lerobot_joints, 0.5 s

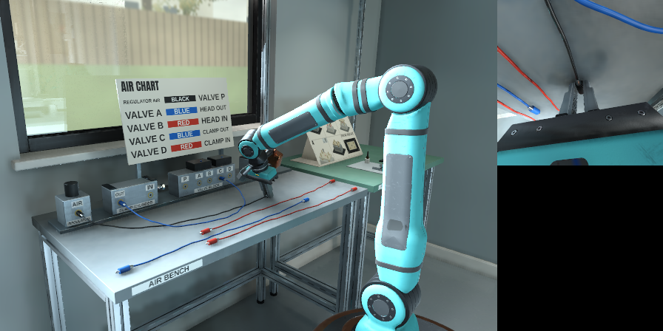R joints -2 -3 120 -26 66 106, 582 -74 16, -1 -41 -91, 100 -4 0, 13. Camera -278 1014 483, 64 -73 -25, -75 -66 1
{"j1.pos": -1.9, "j2.pos": -2.8, "j3.pos": 120.5, "j4.pos": -26.3, "j5.pos": 66.3, "j6.pos": 105.7, "grip.pos": 11}

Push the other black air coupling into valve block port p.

{"j1.pos": -4.1, "j2.pos": -4.9, "j3.pos": 116.5, "j4.pos": -25.7, "j5.pos": 69.3, "j6.pos": 97.1, "grip.pos": 0}
